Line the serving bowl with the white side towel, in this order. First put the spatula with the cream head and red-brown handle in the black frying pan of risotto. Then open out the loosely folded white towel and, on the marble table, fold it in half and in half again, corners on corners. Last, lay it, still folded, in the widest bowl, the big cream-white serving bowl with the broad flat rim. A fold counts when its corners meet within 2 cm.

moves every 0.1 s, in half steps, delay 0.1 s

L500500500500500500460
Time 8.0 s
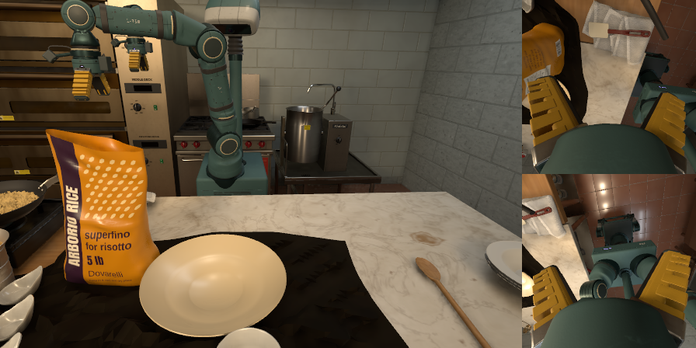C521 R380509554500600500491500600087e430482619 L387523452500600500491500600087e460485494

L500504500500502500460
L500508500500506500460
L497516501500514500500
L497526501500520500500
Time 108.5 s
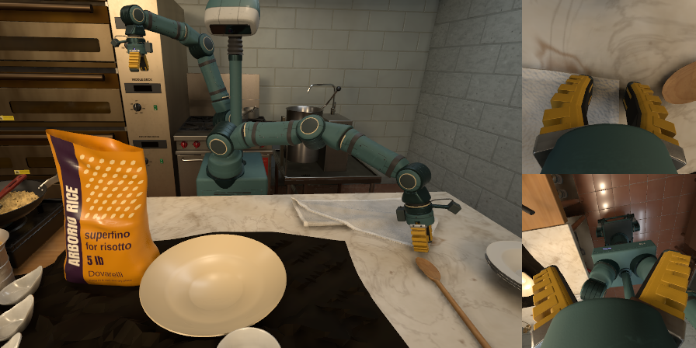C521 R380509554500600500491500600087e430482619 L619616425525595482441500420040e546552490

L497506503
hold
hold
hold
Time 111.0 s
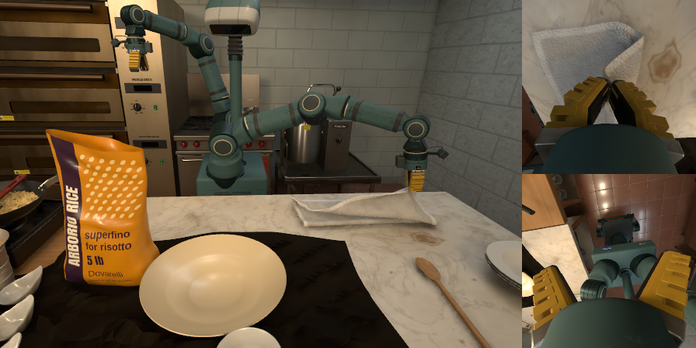C521 R380509554500600500491500600087e430482619 L630592474512599496487497401001e549537514

L528524560498480499500
L528534554498482495500
L529540546498484493500
L527540541498486495500
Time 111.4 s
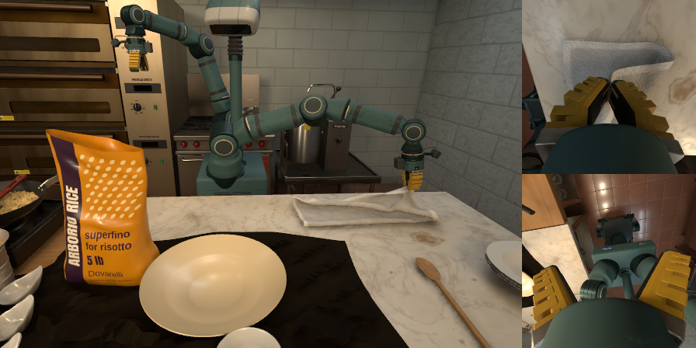C521 R380509554500600500491500600087e430482619 L637600487516599496502496400001e551540520

L524538533498490495500
L520530527500492496500
L511518515499494497500
L504508506
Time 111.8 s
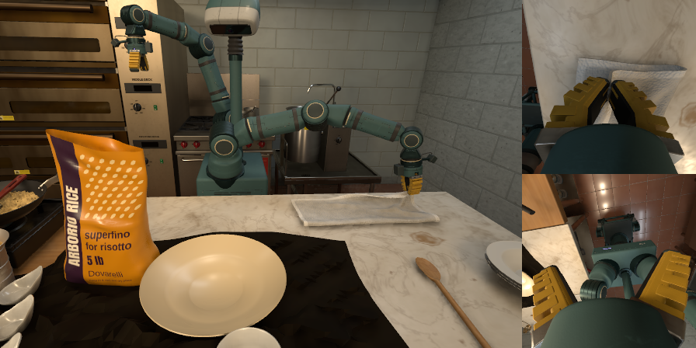C521 R380509554500600500491500600087e430482619 L640606492518598496508494400001e553545522

hold
L500500500
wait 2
L501508503
L502516505
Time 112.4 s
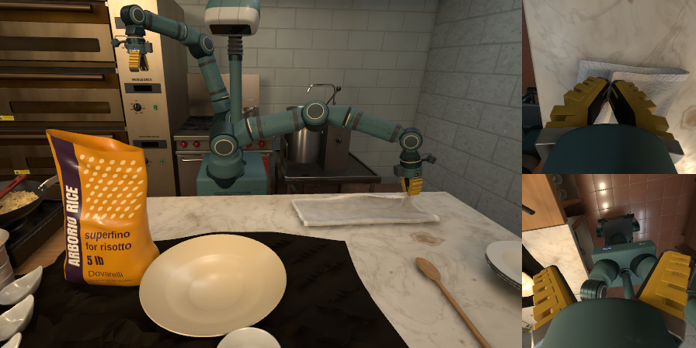C521 R380509554500600500491500600087e430482619 L640607492518598496508494400001e553545523

L503522508501498498500
L503524508
L502524507
L502520505500500500530
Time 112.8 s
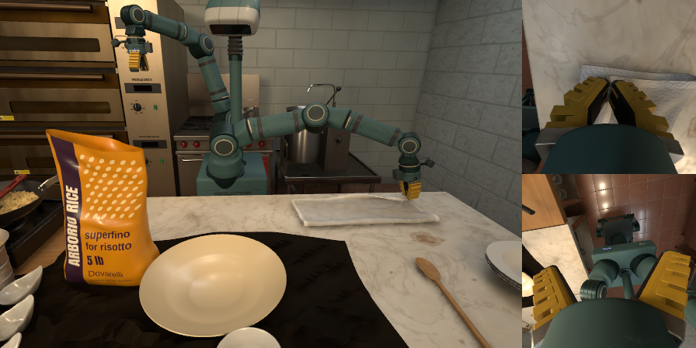C521 R380509554500600500491500600087e430482619 L641612494519598496508495400001e554547524

L501510503
hold
hold
hold
